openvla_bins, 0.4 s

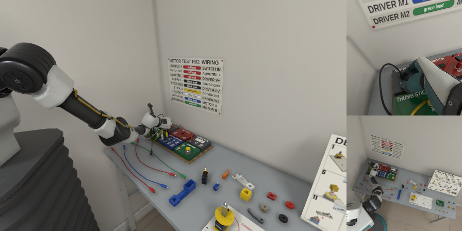R -60 65 1156, -12 36 92, 97 -17 19, 0, tips 17 38 124, 16 58 125, 7 45 63, -10 43 56, -22 42 51. Base. Camera 580, -7 -91 -41

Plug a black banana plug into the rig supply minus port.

128 131 129 128 128 128 0 128 132 126 129 124 125 128 128 128 128 128 128 128 128 128 128 128 128
